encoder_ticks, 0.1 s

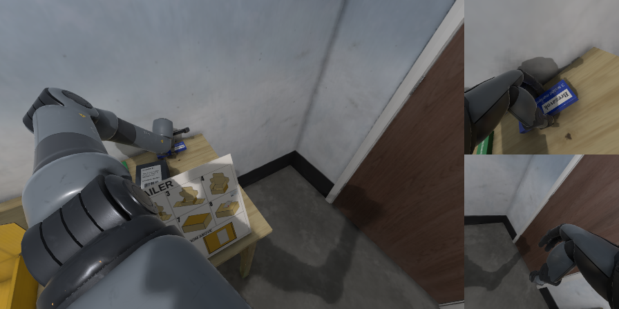R joints 29 25 20 115 -144 107 173, 545 -243 352, 8 2 -100, 97 25 9, 57, tips 17 10 123, 27 83 124, 6 84 125, -16 83 121. L joints 17 93 -71 81 43 -33 112, 397 729 31, 0 0 -100, -31 -95 0, 45, tips 17 -13 124, 26 -74 125, 6 -75 125, -15 -75 121. Torso joints 698. Base. Head 43 46. Camera 110 56 674, 51 48 -72, 68 -73 0
2376,2337,2276,3360,407,3270,4015,57,17,10,123,27,83,124,6,84,125,-16,83,121,2245,3108,1239,2967,2532,1673,3321,45,17,-13,124,26,-74,125,6,-75,125,-15,-75,121,698,0,0,2048,2537,2568

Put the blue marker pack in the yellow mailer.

2376,2337,2277,3360,408,3270,4014,57,17,11,123,27,83,124,6,84,125,-16,84,121,2252,3210,1258,3073,2576,1662,3281,28,20,-52,112,25,-56,120,6,-68,122,-15,-70,120,698,0,0,2048,2536,2568
